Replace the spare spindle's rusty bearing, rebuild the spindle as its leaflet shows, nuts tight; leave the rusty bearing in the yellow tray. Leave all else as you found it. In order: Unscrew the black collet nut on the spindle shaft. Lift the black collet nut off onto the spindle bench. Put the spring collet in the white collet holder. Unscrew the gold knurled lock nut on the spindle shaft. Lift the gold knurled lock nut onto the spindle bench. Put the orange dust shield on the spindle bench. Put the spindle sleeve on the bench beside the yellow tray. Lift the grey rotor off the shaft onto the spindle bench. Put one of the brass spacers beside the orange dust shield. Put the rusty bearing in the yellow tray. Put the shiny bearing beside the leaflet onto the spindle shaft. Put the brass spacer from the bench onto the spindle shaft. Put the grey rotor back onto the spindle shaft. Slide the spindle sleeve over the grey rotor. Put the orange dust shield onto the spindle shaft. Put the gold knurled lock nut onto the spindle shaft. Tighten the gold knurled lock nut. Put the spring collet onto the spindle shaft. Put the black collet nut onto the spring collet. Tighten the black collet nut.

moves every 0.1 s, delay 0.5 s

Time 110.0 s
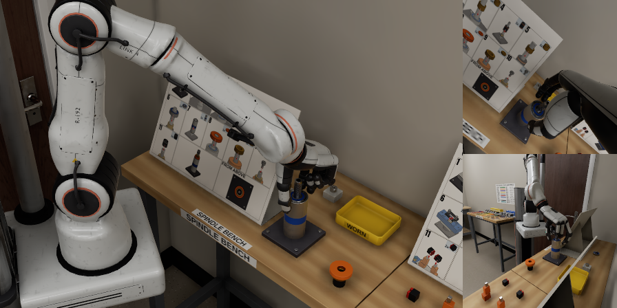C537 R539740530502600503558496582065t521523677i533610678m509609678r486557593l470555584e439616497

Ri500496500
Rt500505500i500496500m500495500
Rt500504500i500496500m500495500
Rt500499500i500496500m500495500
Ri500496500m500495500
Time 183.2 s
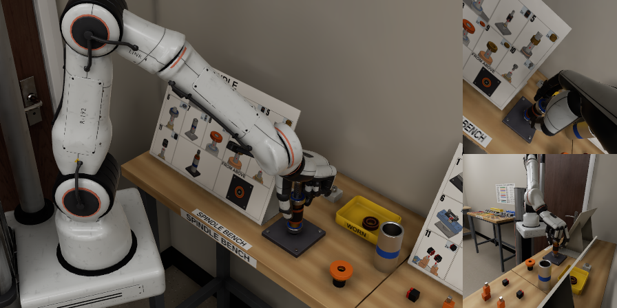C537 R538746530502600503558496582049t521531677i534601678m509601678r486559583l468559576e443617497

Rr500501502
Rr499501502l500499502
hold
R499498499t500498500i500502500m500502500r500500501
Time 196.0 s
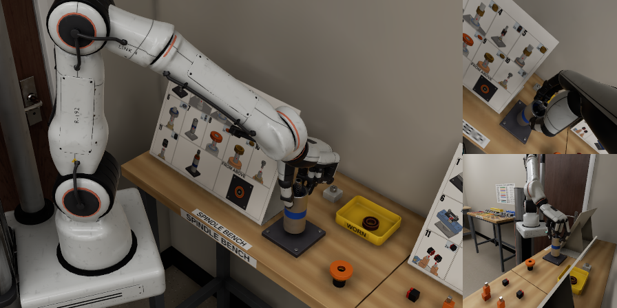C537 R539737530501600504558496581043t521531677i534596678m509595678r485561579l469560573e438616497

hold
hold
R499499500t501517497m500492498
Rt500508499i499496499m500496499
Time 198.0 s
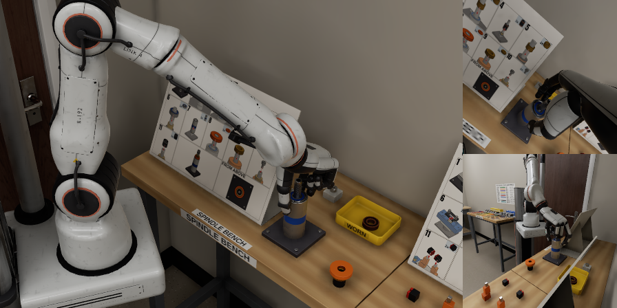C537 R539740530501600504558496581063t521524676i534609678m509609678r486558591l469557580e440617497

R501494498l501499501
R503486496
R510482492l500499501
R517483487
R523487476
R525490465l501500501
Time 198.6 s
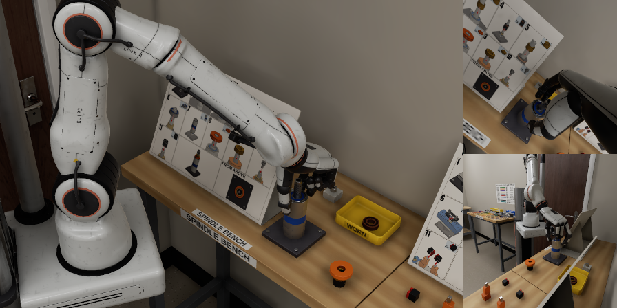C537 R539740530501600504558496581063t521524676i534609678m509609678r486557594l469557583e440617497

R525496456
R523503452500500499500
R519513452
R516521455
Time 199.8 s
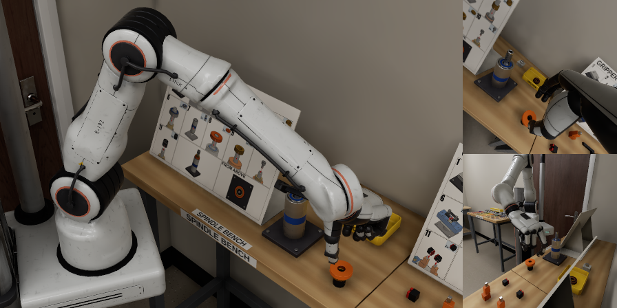C537 R561746493502600504557496582063t521524676i534609678m509609678r486557594l470556585e466625485

hold
hold
hold
R499499501
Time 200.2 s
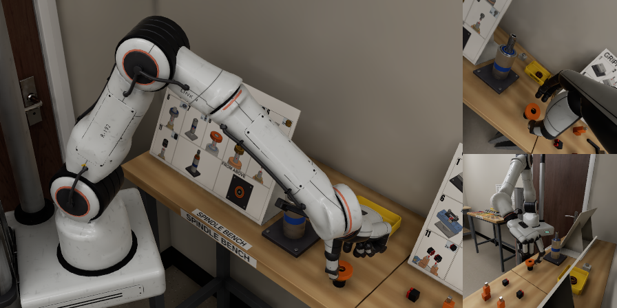C537 R562751492502600503558496582063t521524676i534609678m509609678r486557594l470556585e467626484

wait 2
R499506501
R499512501
R499514501
R499511500
R499506500
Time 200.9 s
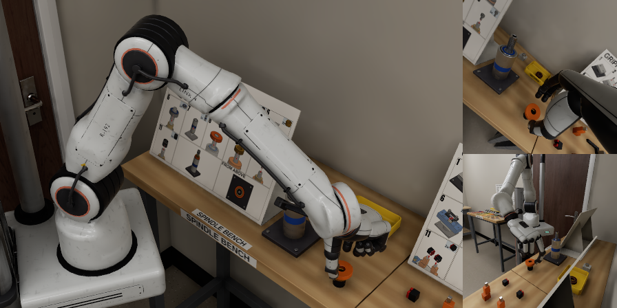C537 R562751492502600503558496582063t521524676i534609678m509609678r486557594l470556585e467626484

hold
hold
Rt500502500i500496499m500498500
Rt500505500i500494499m500496500
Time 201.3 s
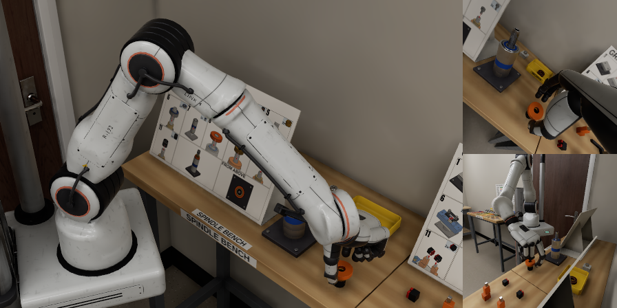C537 R562757492502600503558496582063t521524676i534609678m509609678r486557594l470556585e470627484

Rm500496500
Rt500504500i500496500m500496500
Rt500503500i500497500m500496500
Rt500503500i500497500m500496500
Rt500503500i500496500m500496500
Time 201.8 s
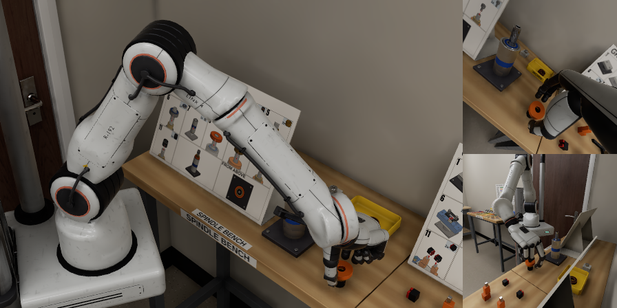C537 R562757492502600503558496582061t521525676i534606678m509608678r486557594l470556585e471627483

Rt500503500m500496500
Rt500504500i500497500m500496500
Rt500499500i500496500m500496500
Rt500502500i499500500m500499500
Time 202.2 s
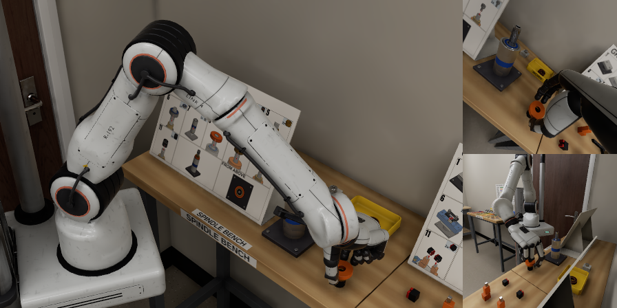C537 R562757492502600503558496582049t521530676i534601678m509602678r486557594l470556585e471627483

Rt501509499i499498500m500497499r500500497l500500498
Rt501517497i499496499m500495498r500500496l501500496
Rt501517496i499493498m500493497r500500496
Rt501517496i499491498m500491497r500500496l501501496
Rm500490497r500500496l501501496
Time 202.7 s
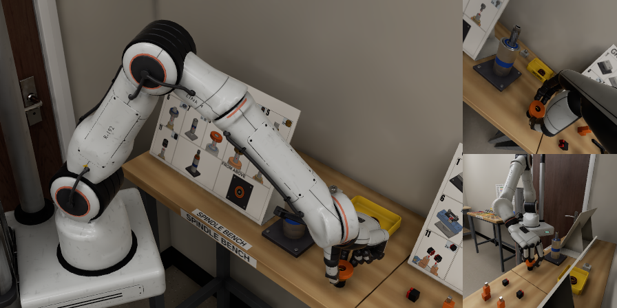C537 R562757492502600503558496582044t521531677i534597678m509597678r486557594l470556585e471627483

Rr500501496
Rr500501496l500501497
Rr500501496l500501497
R499498500
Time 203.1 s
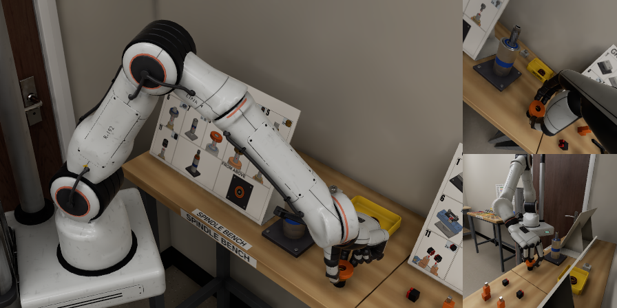C537 R562757492502600503558496582041t522535676i533597678m509598677r486557590l470556581e471627483

R499492500r500501497l500501497
R499483500
R498468502r499502498l500501498
R496455506
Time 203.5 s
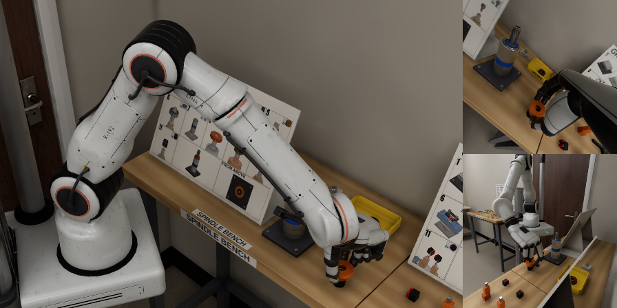C537 R562757492502600503558496582041t522535676i533597678m509598677r486557584l470558576e471627483

R492449513
R488450519r500502499
R485455527
R481459533
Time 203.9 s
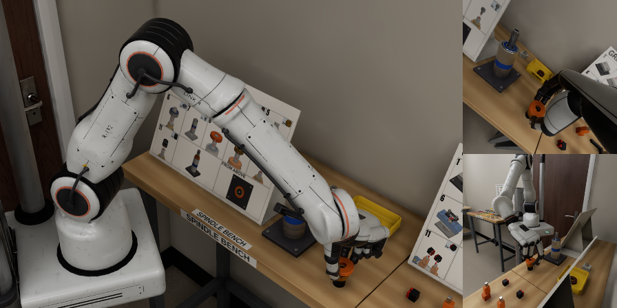C537 R562754492503600503558496582041t522535676i533597678m509598677r486558581l469559573e469626484

R478466538
R476472542
R474481545
R474490544
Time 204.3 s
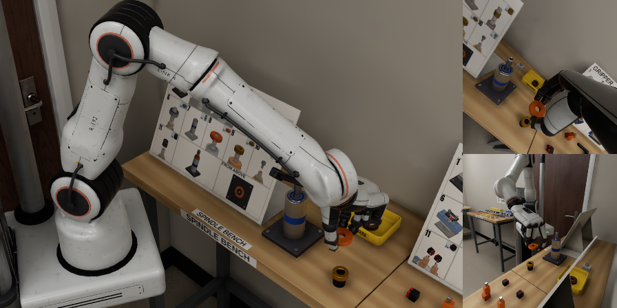C537 R559734497503600503558496582041t522535676i533597678m509598677r486560580l469559573e455620489

R478501536
R484510527
R491516515
R497516505
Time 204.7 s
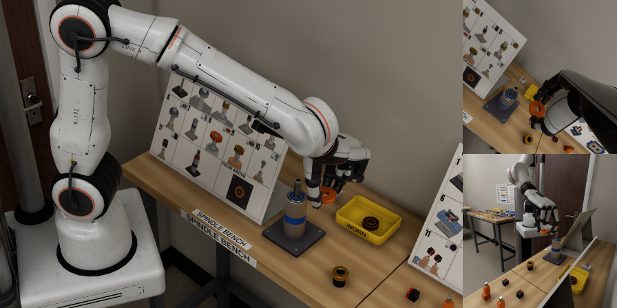C537 R548718516503600502558496582041t522535676i533597678m509598677r486561580l469559572e434616496

R500509500
hold
R499499499
hold
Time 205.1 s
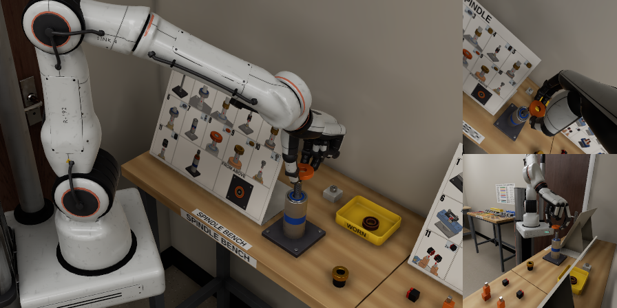C537 R539719530503600502558497582041t522535676i533597678m509598677r486561580l469559572e428616496

hold
hold
R500500499
hold
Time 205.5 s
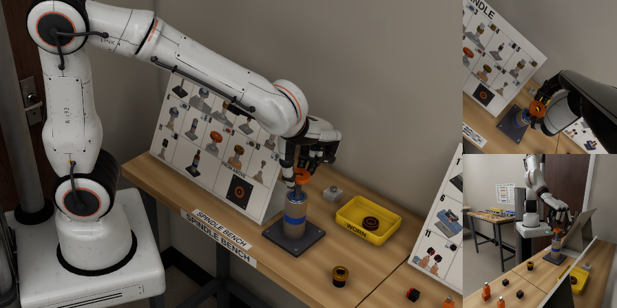C537 R539723530502600503558496582041t522535676i533597678m509598677r486561580l469559572e429616496

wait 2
R500500499
R499501498
R499503498
R499504499
R499504499
R499504500
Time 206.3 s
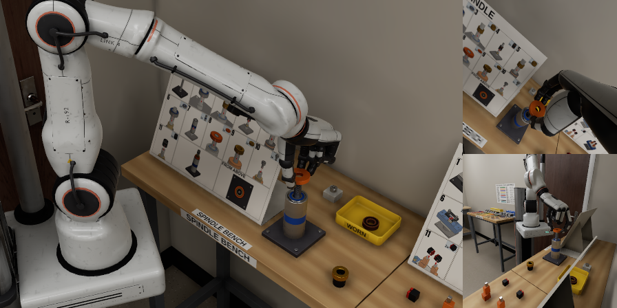C537 R539723530503600503558496582041t522535676i533597678m509598677r486561580l469559572e430616496

R499503500t500517497
hold
hold
hold
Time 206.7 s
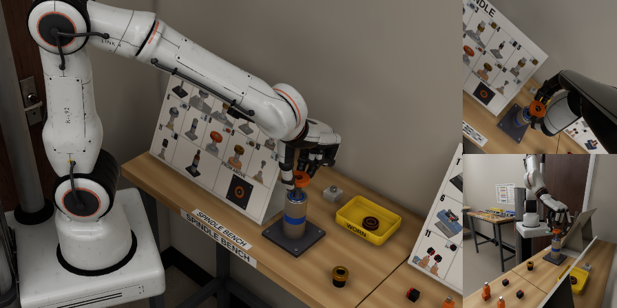C537 R539725530502600503558496582041t522535676i533597678m509598677r486561580l469559572e430616497

R500512499
R500523499
R500524500
R499517500t501513497i500494499m500493498
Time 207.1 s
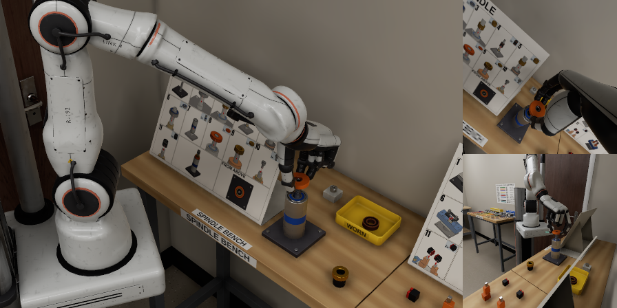C537 R538726530503600503558496582041t521534677i533596678m509597677r486561580l469559572e431616497

R499509499t500504499i500498499m500498499
R499503499t500499500i500501500m500501500
Rt500499500i499501500m500501500
Rt500498500i499502500m500502500
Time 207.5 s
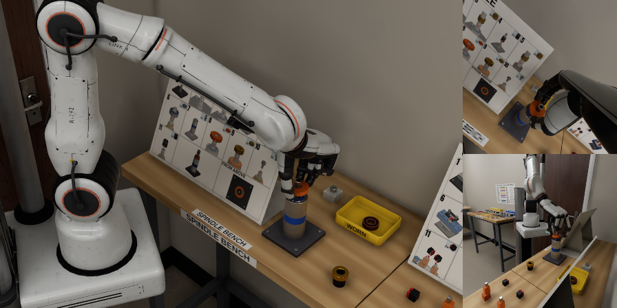C537 R539732530502600503558496582041t521534677i533596678m509598678r486561580l469559572e434616497

Rt500498500i500502500m500502500
Rt500494500i500506500m500506500r500499502l500499502
Rt501493500i500508500m500508500r500500505
Rm500505500r500498505l501497507
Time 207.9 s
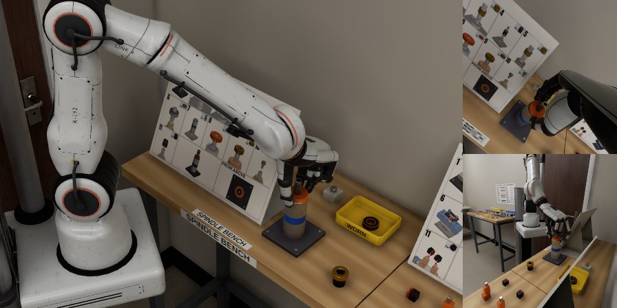C537 R538736530502600503558496582045t520532677i533598678m509600678r486561580l469559572e436616497

Rm500502500r500495506l501499504
Rr500497506l501497505
Rr500498505l501498504
Rl501498504
Rr500500503
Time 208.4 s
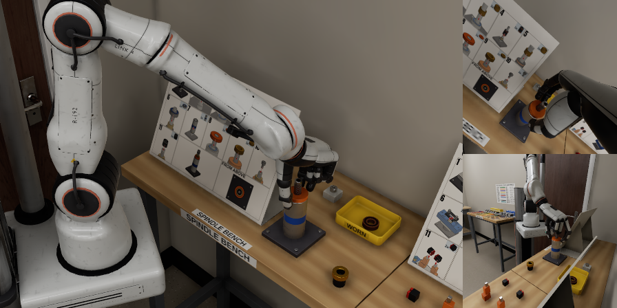C537 R538736530502600503558496582060t521526677i533606678m509607678r486560584l469557576e436616497

Rl500501502
R500498499t500501500r500501502
R502491498l500501502
R505484496r500501501
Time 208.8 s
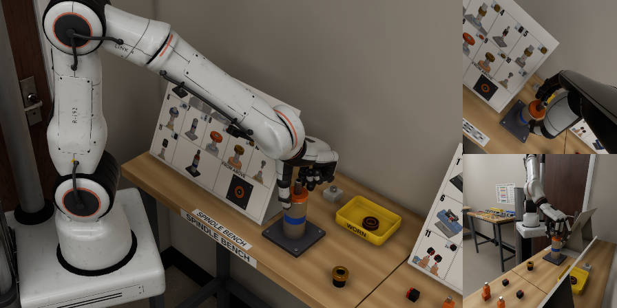C537 R538736530502600503558496582061t521525677i533607678m509607678r486556590l470554581e436616497

R512482491
R519484484t500503500i500498500m500497500
R523489474t500505500i500496500m500495500
R523494466t500505500i500496500m500495500
R522501460i500496500
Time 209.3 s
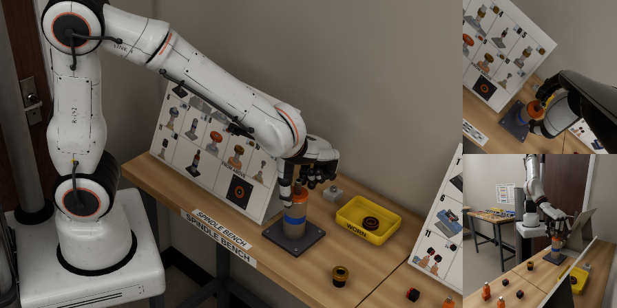C537 R540732529503600503558496582060t521525677i533607678m509607678r486557593l470555585e435616496

R520507458500500500500t500504499i500499500r500500499l501500499
R518515458t500501500i500499500r499500500
R515523460t500504500i500499500m500498500r500500499
R512532466t500509499i500495500m500494499r500500496l500501497
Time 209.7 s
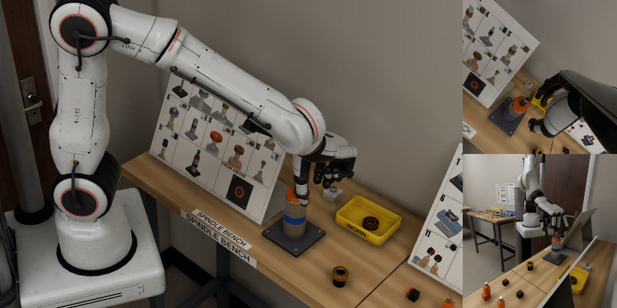C537 R548727521503600503557496582054t522529677i533604678m509604678r486557594l470555585e439616496

R509536474t500499500i500499500m500500501r500500501l500500501
R505538483i500501500m500502500
R502535490
R500526496m500501500
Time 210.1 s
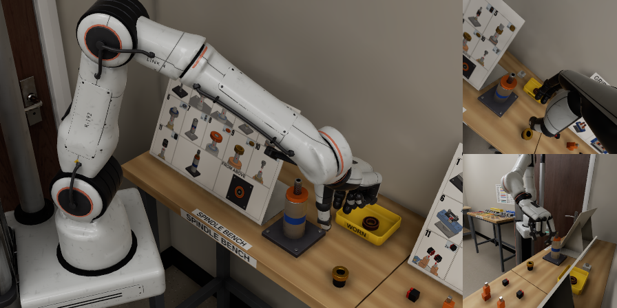C537 R558734501502600504557496582048t522533676i533602678m509601678r486557593l470555584e455620490

R499516499
hold
R499501501
hold
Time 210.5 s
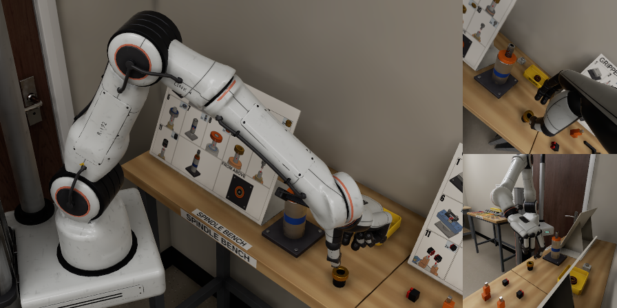C537 R561748493502600504557496582046t522533676i533601678m509601678r486557594l470555585e465624485

hold
hold
hold
hold
